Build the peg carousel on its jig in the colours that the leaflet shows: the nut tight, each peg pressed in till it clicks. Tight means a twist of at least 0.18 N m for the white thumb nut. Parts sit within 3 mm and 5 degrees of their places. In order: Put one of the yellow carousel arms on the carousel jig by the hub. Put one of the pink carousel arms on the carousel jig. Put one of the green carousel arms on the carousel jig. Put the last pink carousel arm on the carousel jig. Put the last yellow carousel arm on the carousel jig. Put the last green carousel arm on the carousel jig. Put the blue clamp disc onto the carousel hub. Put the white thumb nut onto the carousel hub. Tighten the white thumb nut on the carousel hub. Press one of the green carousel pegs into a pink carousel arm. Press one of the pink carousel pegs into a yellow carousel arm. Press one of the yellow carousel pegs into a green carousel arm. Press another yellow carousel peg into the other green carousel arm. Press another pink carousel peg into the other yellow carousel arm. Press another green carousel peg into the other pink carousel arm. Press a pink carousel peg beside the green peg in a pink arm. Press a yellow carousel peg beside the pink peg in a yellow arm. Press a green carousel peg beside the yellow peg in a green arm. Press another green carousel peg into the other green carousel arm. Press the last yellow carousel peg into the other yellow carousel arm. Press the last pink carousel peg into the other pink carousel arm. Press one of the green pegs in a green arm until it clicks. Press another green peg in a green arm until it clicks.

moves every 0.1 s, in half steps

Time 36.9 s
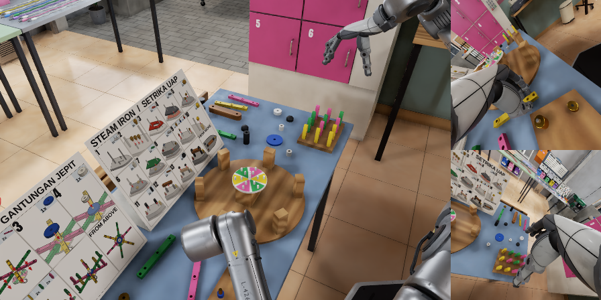C541 R581616476500600500426500567104t509490633i525612635m507613635r489613631e659598514 L503695377502600504453505412011t517461633i525434634m506435634r489455564e529666281

Lt502478491r500499497
Lt502478491i498511497m500512495
Lt502478491r500499498
Lt502478491i498511496
Lt502478491
Lt502478491
L503496501t502478491
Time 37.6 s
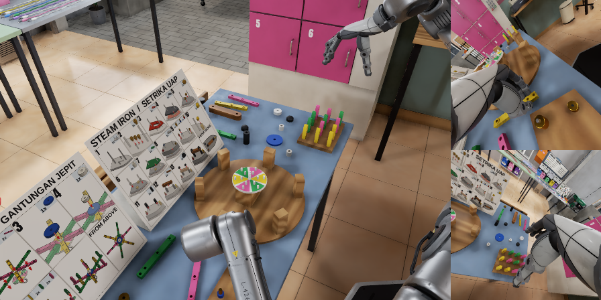C541 R582616476500600500426500567104t509490633i525612635m507613635r489613631e659598514 L503695377502600504453505412010t517461633i525434635m507435634r489453560e529666281

L502492499t502478491
L501484497t502478491
L500474496t502478491
L500466496t501478491i499510497
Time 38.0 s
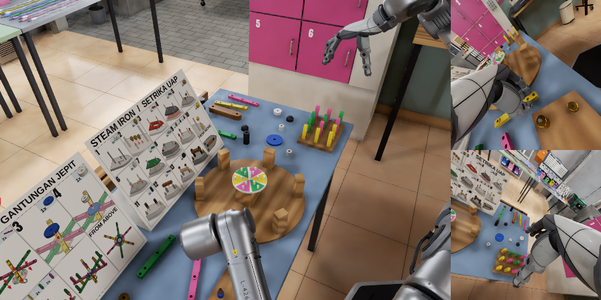C541 R581616476500600500426500567104t509490633i525612635m507613635r489613631e659598514 L503692377502600504453505412010t517461633i525434635m507435634r489453560e528664281

L502460496t501478491
L501452497t501478491m499513494
L501444497t501478491
L501444497t501478491
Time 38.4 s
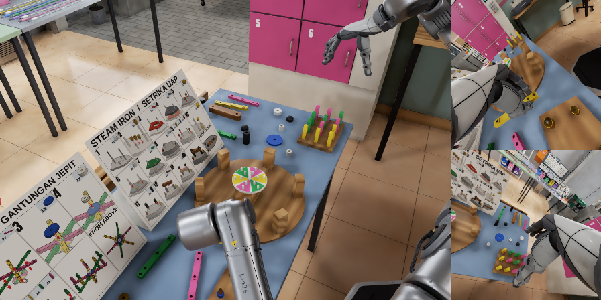C541 R581616476500600500426500567104t509490633i525612635m507613635r489613631e659598514 L502682376502600505453505412010t517461633i525434635m507435634r489453560e527659281

L503444501t501478491
L503450501t502478491
L502458499t502478491
L503466501t502478491
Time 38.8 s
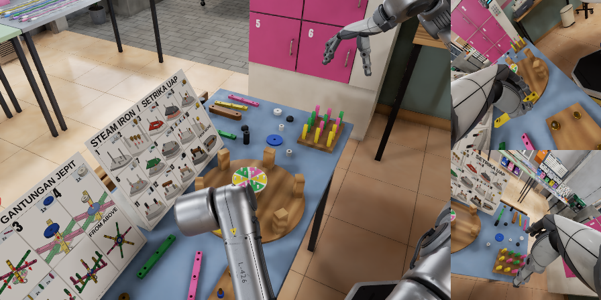C541 R581616476500600500426500567104t509490633i525612635m507613635r489613631e659598514 L502671376502600504453505412010t517461633i525434635m507435634r489453560e525653281

L503474501t502478491
L502482499t502478491
L502488499t502478491
L503492501t502478491
